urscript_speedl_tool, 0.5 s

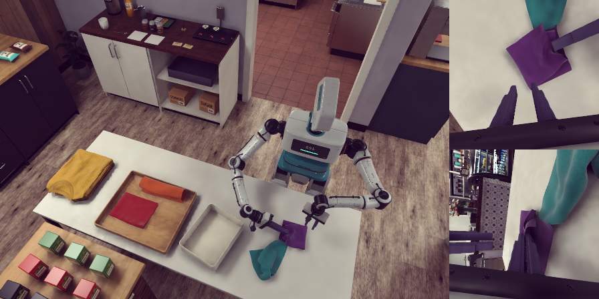R 340 1672 772, 88 37 -31, -35 93 12, 2. L 469 1609 782, 0 100 0, -80 0 60, 32. Base. Camera 1721, 0 77 64, 100 1 0

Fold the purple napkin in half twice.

speedl(in_tool([-0.039, 0.004, -0.014, -0.01, 0.19, 0.07]), a=5) # right
rq_move(249) # right
speedl(in_tool([0.000, 0.000, 0.000, 0.00, 0.00, 0.00]), a=5) # left
rq_move(192) # left
set_base([0.000, 0.000, 0.000])
